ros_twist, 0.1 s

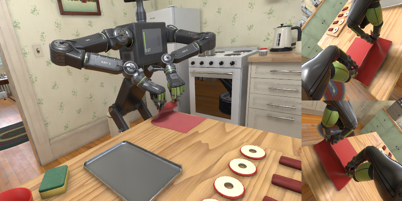R 337 -251 81, 8 4 -100, 86 51 9, 0, tips 15 38 125, 25 48 125, 6 49 127, -10 43 56, -22 42 51. L 341 -140 79, 6 -3 -100, -85 53 -7, 0, tips 17 -38 124, 25 -49 125, 5 -45 124, -10 -43 56, -22 -42 51. Camera 895 -858 383, -68 67 -31, 72 68 -10

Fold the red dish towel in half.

right_twist: {linear: {x: 0.135, y: 0.003, z: -0.001}, angular: {x: -0.09, y: 0.43, z: -0.03}}
right_gripper: {position: 0.000}
right_thumb: {thumb_x: 0.000, thumb_y: 0.000, thumb_z: 0.000}
right_index: {index_x: 0.000, index_y: 0.000, index_z: 0.000}
right_middle: {middle_x: 0.000, middle_y: 0.000, middle_z: 0.000}
right_ring: {ring_x: 0.000, ring_y: 0.000, ring_z: 0.000}
right_little: {little_x: 0.000, little_y: 0.000, little_z: 0.000}
left_twist: {linear: {x: 0.148, y: 0.002, z: -0.006}, angular: {x: 0.10, y: 0.43, z: -0.01}}
left_gripper: {position: 0.000}
left_thumb: {thumb_x: 0.000, thumb_y: 0.000, thumb_z: 0.000}
left_index: {index_x: 0.000, index_y: 0.000, index_z: 0.000}
left_middle: {middle_x: 0.000, middle_y: 0.000, middle_z: 0.000}
left_ring: {ring_x: 0.000, ring_y: 0.000, ring_z: 0.000}
left_little: {little_x: 0.000, little_y: 0.000, little_z: 0.000}
